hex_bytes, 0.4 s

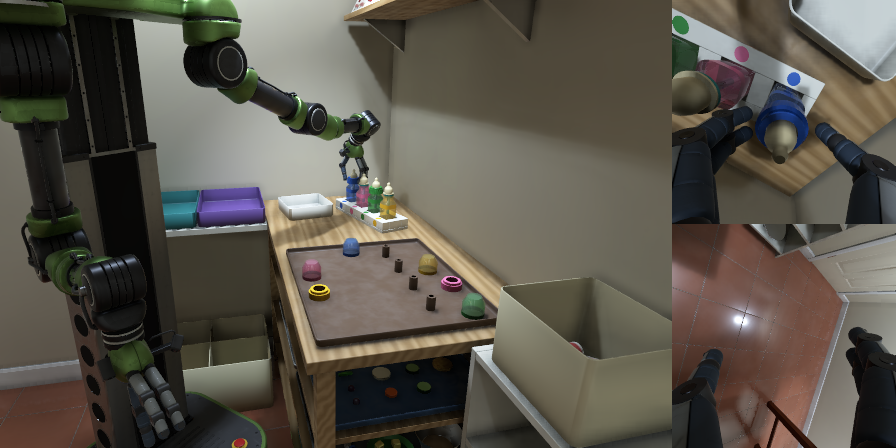R -268 520 554, 46 73 -50, 50 -68 -54, 126, tips 0 -75 146, 12 74 147, -12 74 147. L 70 420 1801, 0 100 0, -73 0 68, 65, tips 0 42 145, 12 -40 147, -12 -40 147. Base. Camera 1350, 0 32 95, 100 0 0

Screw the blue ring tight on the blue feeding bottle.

8008008008008008000008008008008008008008008008008078018037FC8038189038007BC80080084380080084E800800800800
